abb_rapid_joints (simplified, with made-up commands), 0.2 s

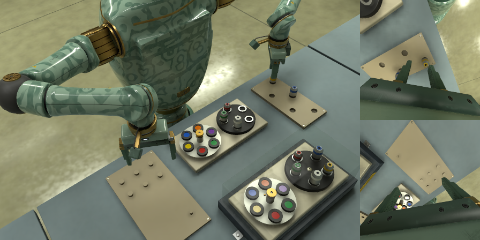R joints 129 62 -114 116 -109 106 -133, 431 -299 1042, 0 0 -100, -49 -87 0, 108. L joints 124 77 -126 142 113 -94 -38, 317 298 938, 0 0 -100, -76 65 0, 43. Torso joints 302. Camera 936 -494 1764, -58 34 -74, 58 81 -8
T_ROB_R: MoveAbsJ [129.3,61.8,-113.8,116.0,-109.2,105.6,-132.9], v10, fine, tool0;
T_ROB_R: g_MoveTo 107.9;
T_ROB_L: MoveAbsJ [123.6,76.6,-125.5,142.1,112.7,-94.1,-37.9], v10, fine, tool0;
T_ROB_L: g_MoveTo 43.1;
Set_torso [301.7];

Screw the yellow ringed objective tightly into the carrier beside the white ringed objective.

T_ROB_R: MoveAbsJ [129.7,61.8,-113.7,116.0,-109.2,106.0,-133.0], v10, fine, tool0;
T_ROB_L: MoveAbsJ [123.5,80.5,-126.3,142.3,111.8,-95.4,-33.6], v100, fine, tool0;
T_ROB_L: g_MoveTo 44.6;
Set_torso [299.3];
